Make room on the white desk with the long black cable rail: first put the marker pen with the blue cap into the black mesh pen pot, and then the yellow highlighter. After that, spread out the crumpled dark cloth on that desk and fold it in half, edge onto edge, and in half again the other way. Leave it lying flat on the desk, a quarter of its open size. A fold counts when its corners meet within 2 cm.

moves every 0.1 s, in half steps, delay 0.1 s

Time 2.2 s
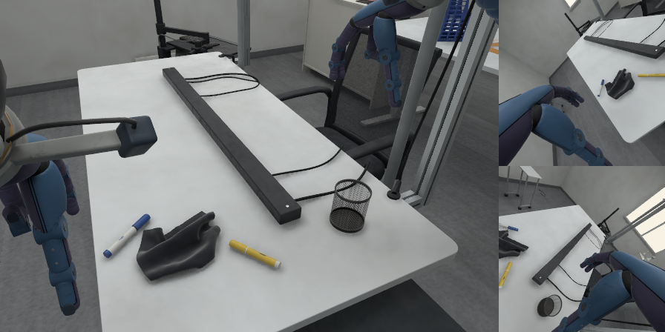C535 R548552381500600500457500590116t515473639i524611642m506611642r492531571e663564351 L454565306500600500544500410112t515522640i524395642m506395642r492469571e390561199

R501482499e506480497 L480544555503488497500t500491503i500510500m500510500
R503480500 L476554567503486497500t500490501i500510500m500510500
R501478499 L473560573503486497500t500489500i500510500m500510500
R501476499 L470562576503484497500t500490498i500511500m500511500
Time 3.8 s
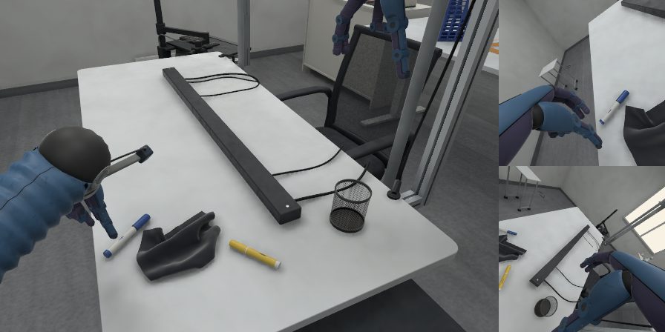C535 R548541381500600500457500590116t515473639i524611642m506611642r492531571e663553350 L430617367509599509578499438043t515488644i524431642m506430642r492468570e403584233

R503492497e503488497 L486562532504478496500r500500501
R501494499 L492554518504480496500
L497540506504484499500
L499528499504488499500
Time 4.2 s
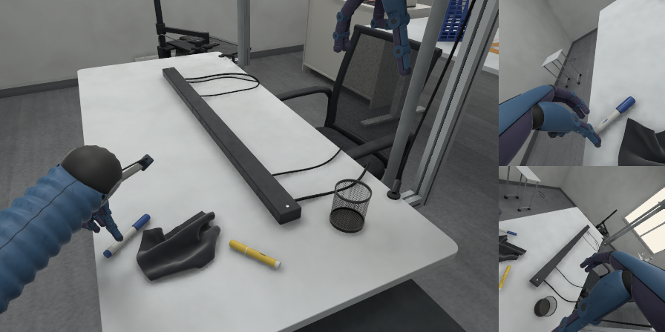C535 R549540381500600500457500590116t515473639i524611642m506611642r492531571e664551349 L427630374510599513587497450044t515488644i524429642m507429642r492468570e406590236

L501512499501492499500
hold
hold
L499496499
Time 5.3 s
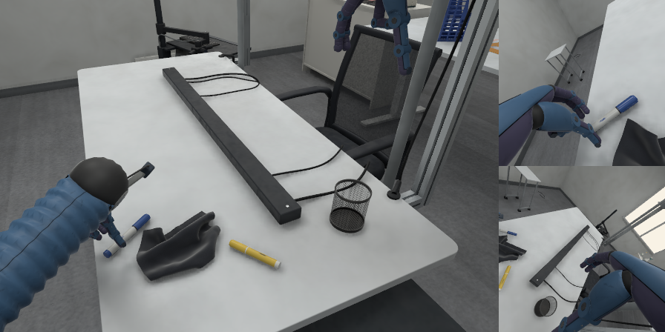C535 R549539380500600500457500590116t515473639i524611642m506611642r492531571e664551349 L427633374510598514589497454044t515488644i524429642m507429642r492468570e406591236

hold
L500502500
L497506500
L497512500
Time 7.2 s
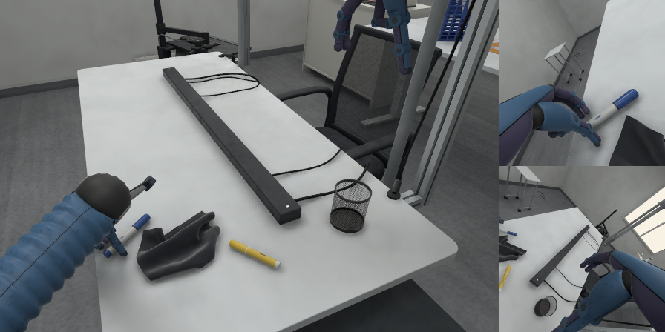C535 R549539380500600500457500590116t515473639i524611642m506611642r492531571e664551349 L426641375510599514589498454038t515484644i524432642m506430642r492468570e407596236

Lt500495500i500505500m500504500
Lt500495500i500505500m500504500
Lt500495500i500505500m500504501
Lt500495500i500505500m500504501
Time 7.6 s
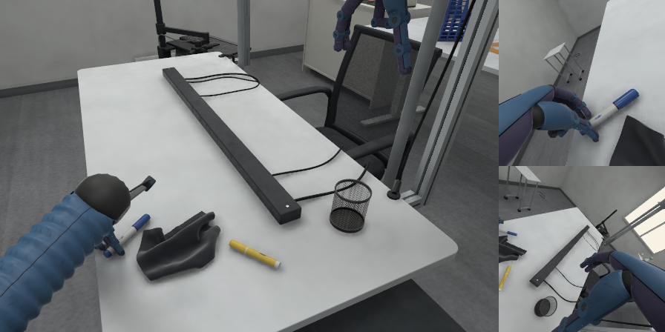C535 R549539380500600500457500590116t515473639i524611642m506611642r492531571e664551349 L426641375510599514589498454026t515478644i524438642m506435641r492468570e407596236

Lt500495500i500505500m500503501
Lt500495500i500505500m500504501
Lt500495500i500505500m500504501
Lt500501500i499500500m500504501
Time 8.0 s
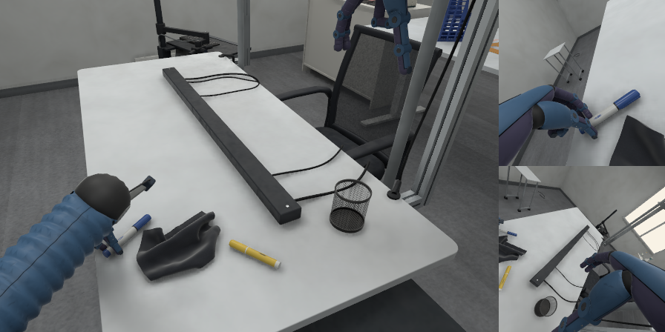C535 R549539380500600500457500590116t515473639i524611642m506611642r492531571e664551349 L426641375510599514589498454017t515474644i524444643m506440642r492468570e407596236

Lt500501500i500499500m500504501
Lm500504501
Lt500499500i500501499m500499500
Lt500494500i499503499m500500499r500500499
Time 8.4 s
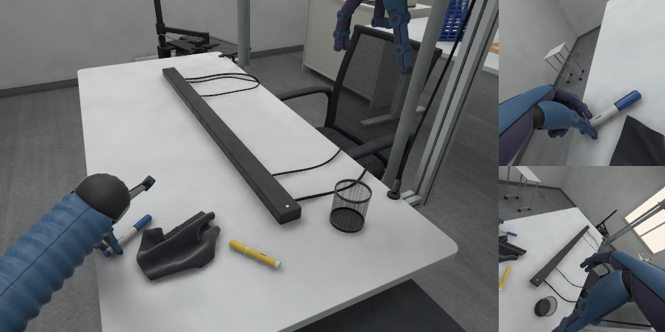C535 R549539380500600500457500590116t515473639i524611642m506611642r492531571e664551349 L426641375510599514589498454017t515475644i524443642m506443642r492468570e407596236

Lt501489500i499505499m500502499r500500496
Lt501487500i499506498m500504499
Lr500500496
Lt501488500i499507498m500505499r500499496
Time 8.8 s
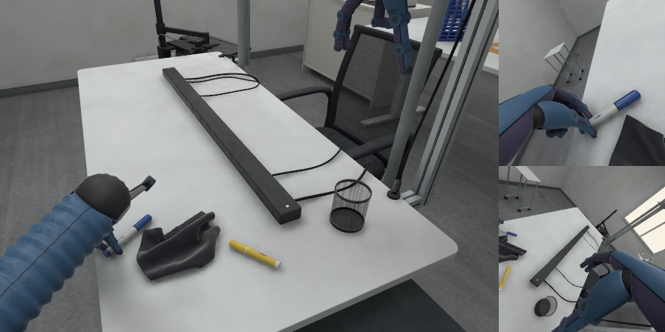C535 R549539380500600500457500590116t515473639i524611642m506611642r492531571e664551349 L426641374510598514589497454014t515473644i524444642m507443641r492468566e407596236

L500498497
Lr500499497
Lm499505498r500499497
hold
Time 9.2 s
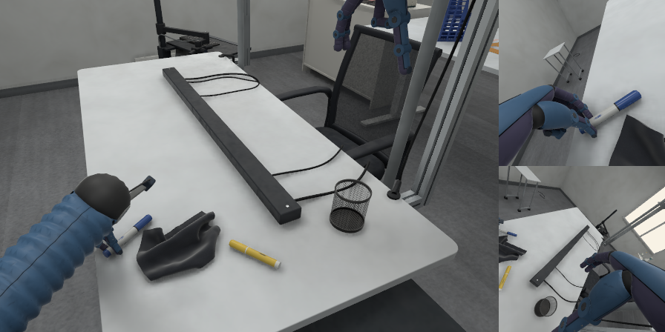C535 R549539381500600500457500590116t515473639i524611642m506611642r492531571e664551349 L426641374510598514589497454014t515472645i524444642m507443641r492467562e407596236

Lr500499497
hold
Lr499498498
hold
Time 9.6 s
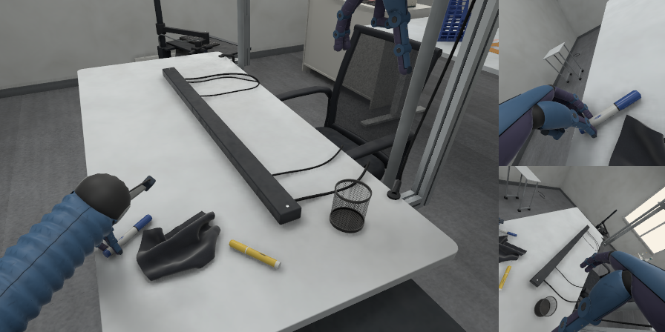C535 R549539380500600500457500590116t515473639i524611642m506611642r492531571e664551349 L426641374510598514589497454014t515472645i524444642m506443641r491464558e407596236

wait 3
L499494499
L500486497
L500472497t500490500i499506498m500504499e500488508
L500454497t500493500i499505498m500503500e498480507
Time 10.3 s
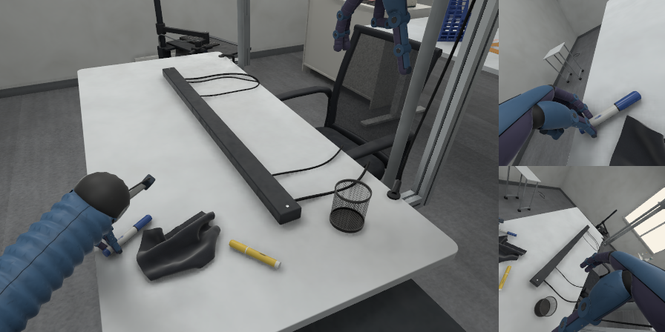C535 R548539381500600500457500590116t515473639i524611642m506611642r492531571e663551349 L426639374510599514589497454014t514472645i524444643m506443642r491464558e407594236

L501444499m500503499e500480508
L503440497e501478510
L503450497
L501464499
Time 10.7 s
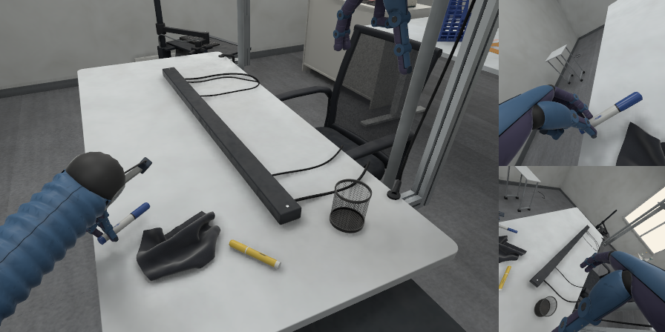C535 R549539380500600500457500590116t515473639i524611642m506611642r492531571e663551349 L426628374510598514589497454014t514473645i524445642m506443642r491464558e406589237

L501478499
L500490497
hold
hold
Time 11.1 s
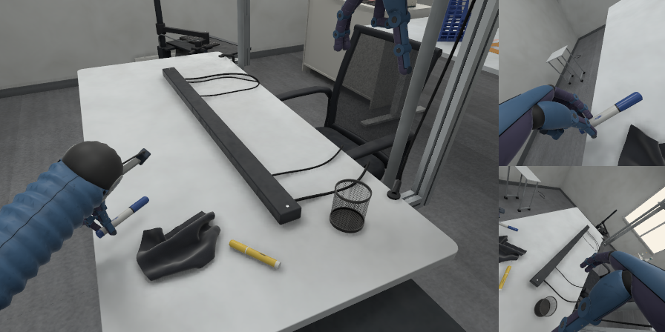C535 R549539381500600500457500590116t515473639i524611642m506611642r492531571e663551349 L426626374510598514589497454014t514473645i524445642m506443642r491464558e406589237

L511492500500504503500
L525486504498506507500
L546478508497512514500
L566470512495518518500e522480537
L583462515494522522500e530468552
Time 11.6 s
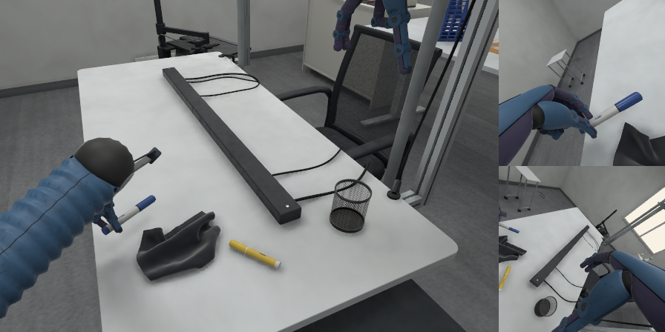C535 R548539380500600500457500590116t515473639i524611642m506611642r492531571e663551349 L433623376504599512586503448014t514473645i524445642m506443642r491464558e408586242

L596456517492524527500
L600456518491526528500
L600456518491528528500
R500496497 L599456517491528528500e546462561
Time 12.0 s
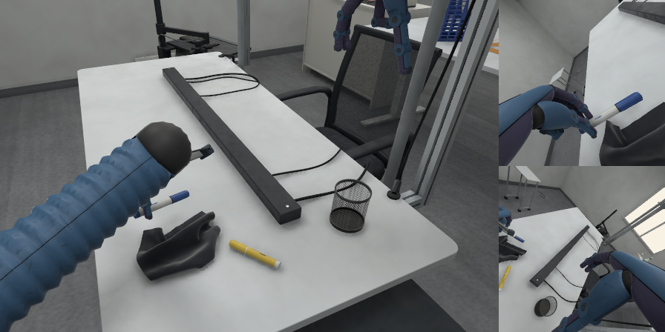C535 R549539381500600500457500590116t515473639i524611642m506611642r492531571e663551349 L452615379487599507573514433014t514473645i524445642m506443642r491464558e416578253

L600458515491526528500e548458556
L600456515494526528500t502492500e552458558
L600456515494526528500e556462557
L599460514491526528500e558464555
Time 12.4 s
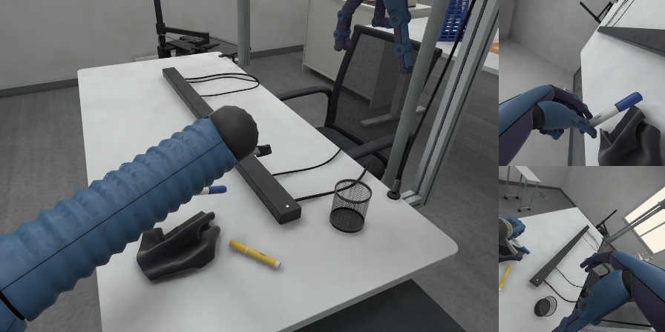C535 R549539381500600500457500590116t515473639i524611642m506611642r492531571e663551349 L472606383467594505555523420014t515473645i524444642m506443642r491464558e426569265

L597460515491526528500e561458553
L597466515492528527500
L597466515492528527500
L597474513492526527500e567468547
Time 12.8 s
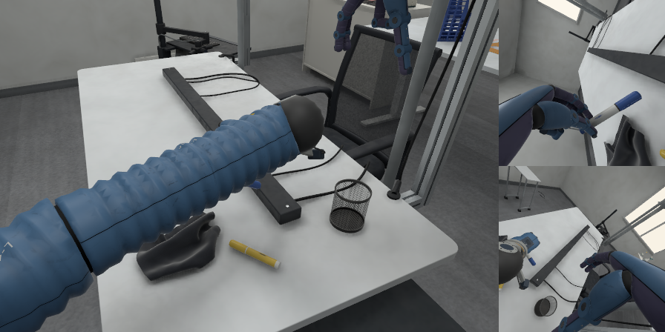C535 R549539381500600500457500590116t515473639i524611642m506611642r492531571e663551349 L492599387450586508532527409014t515473645i524444642m506443642r491464558e439560275

L597478513492526527500e572466547
L597478513492528527500e571470543
L597478513494528528500e575470542
L596482511494526528500
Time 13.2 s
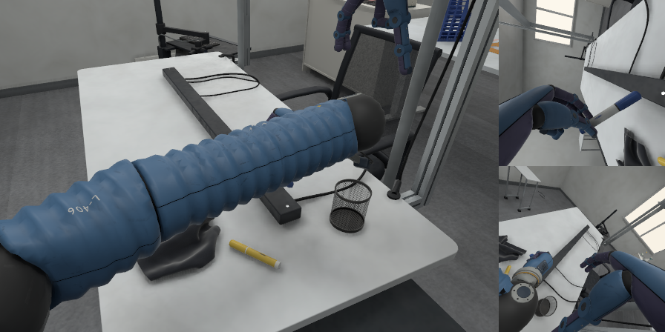C535 R549539381500600500457500590116t515473639i524611642m506611642r492531571e663551350 L512594391435575514508525404014t515473645i524444642m506443642r491464558e453552284

L594482512491526528500
L594482512491528528500e578476533
L596482511492528527500e578476530
L596478511492528527500t500492500e576496530
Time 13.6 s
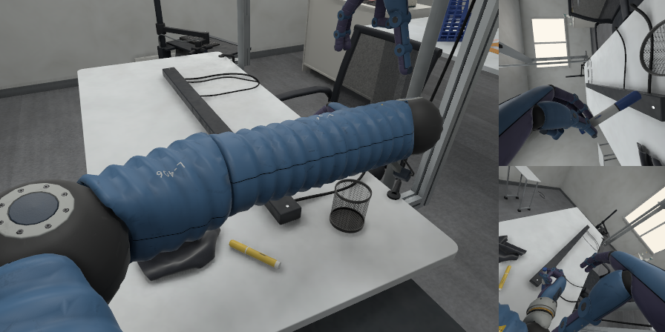C535 R549539381500600500457500590116t515473639i524611642m506611642r492531571e663551349 L531590395424561523485518403014t515473645i524444642m506443642r491464558e468545290

L593486511492526527500t500491500e563546531
L583484512495524524500t500492500e557568531
L569488509495520521500e549568525
L548486504495516515500t501490499i499506497m500504498e538538517
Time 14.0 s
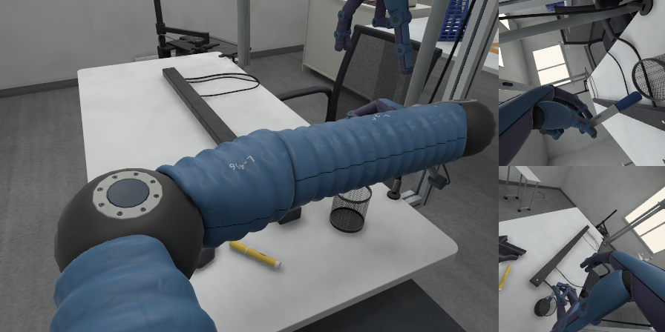C535 R549539381500600500457500590116t515473639i524611642m506611642r492531571e663551350 L550587399419548534465508407014t514473645i524444642m506443642r491464558e480555296

L531488501498510510500t501491500i499505498m500503499
L516492499500506506500t501492500
hold
hold
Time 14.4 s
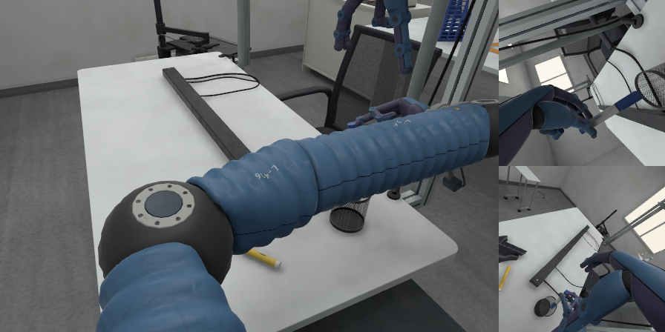C535 R549539380500600500457500590116t515473639i524611642m506611642r492531571e663551350 L556585400418543539459504409014t514473645i524444642m506442642r491464558e482555297

L497496497
hold
hold
hold
L497496494
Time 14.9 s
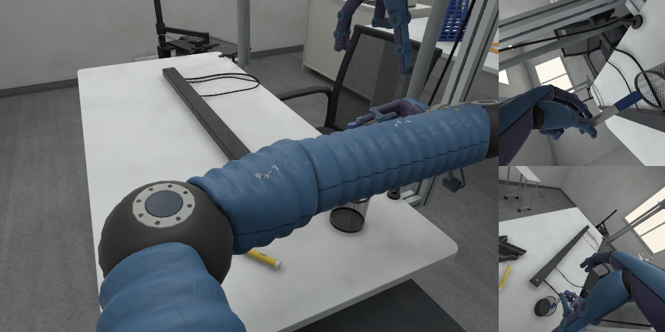C535 R549539381500600500457500590116t515473639i524611642m506611642r492531571e663551350 L556586400418543539459504409014t514473645i524444642m506442642r491464558e482555297

hold
hold
hold
L499506499
L499518499
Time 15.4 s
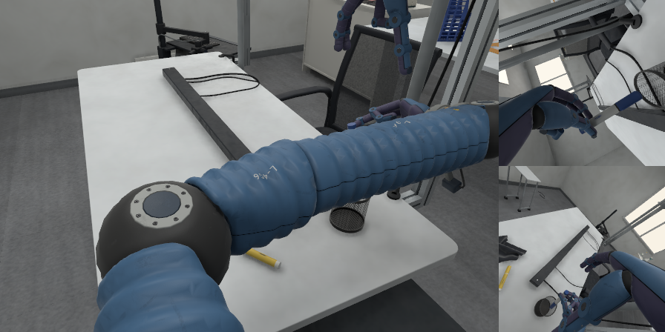C535 R549539381500600500457500590116t515473639i524611642m506611642r492531571e663551350 L556586399418543539459504409014t514473645i524444642m506442642r491464558e482556296

L499536499
L499552499501500501500e506556506
L497568497e507580507
L496576498501500501500
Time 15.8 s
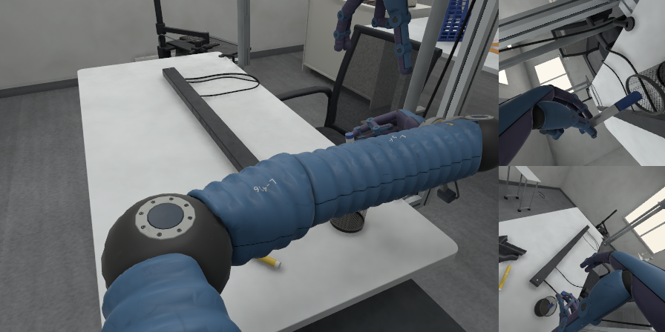C535 R549539381500600500457500590116t515473639i524611642m506611642r492531571e663551350 L556595400418543539459504409014t514473645i524444642m506442642r491464558e482566297

L497572500e508570503
L499562499501500501500e507580499
L499548496e510570499
L497532497t501494500i499504499
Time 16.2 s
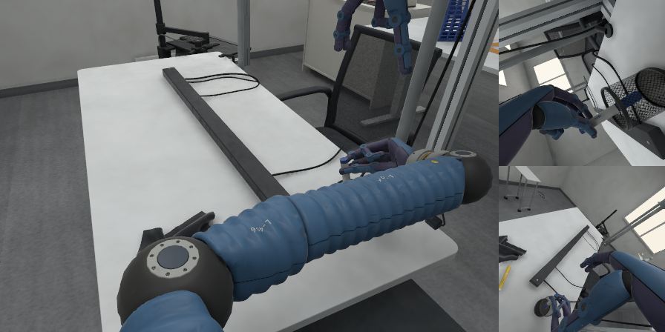C535 R549539381500600500457500590116t515473639i524611642m506611642r492531571e663551350 L555611400418542539459504409014t514473645i524444642m506442642r491464558e482580297

L499516499501500501500t500498500i500501500m500501500
L499506499t500501500i500500499m500499500
Li500499500
Lt500501500i500499500m500499500
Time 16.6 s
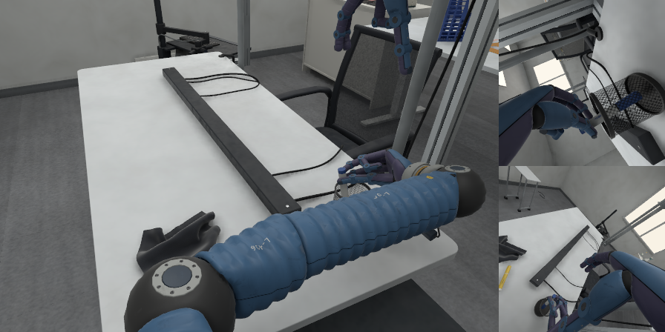C535 R549539381500600500457500590116t515473639i524611642m506611642r492531571e663551350 L555614400418541539459504409017t514474645i524444642m506442642r491464558e482582297

Lt500501500i500499500m500499500
Lt500503500i500497500m500497500
Lt500507500i500492500m500494500r500502504
Lt500510500i500490500m500491500r501503507
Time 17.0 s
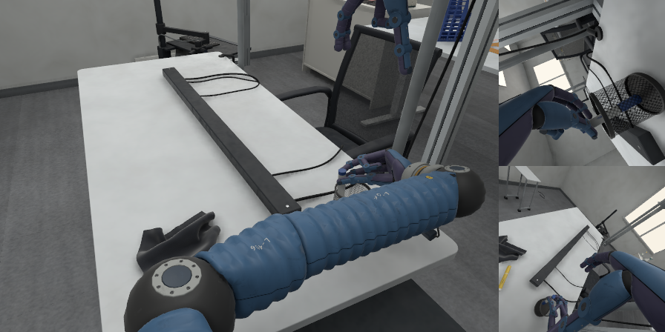C535 R549539381500600500457500590116t515473639i524611642m506611642r492531571e663551350 L555614400418541539459504409021t514476645i524441642m506439642r491465558e482581297

Lt500508500i500492500r501503508
Lr500501507
Lt501502500r500501505
L503488494
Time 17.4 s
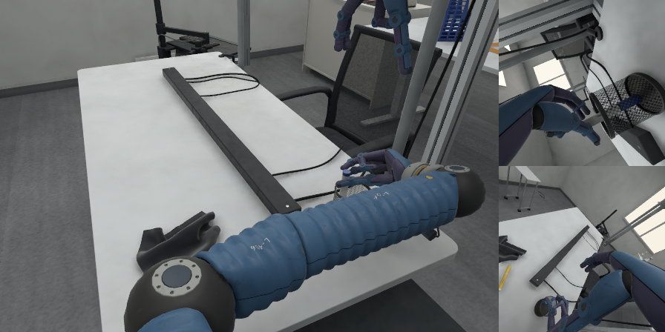C535 R549539381500600500457500590116t515473639i524611642m506611642r492531571e663551350 L555614400418541539459504409039t514485645i524431642m506431642r491468568e482581297

L507478493
L512462489499500499500r500500501
L510452485497500497500t500502500i500499500m500498500
L496448482495502491500i500498500
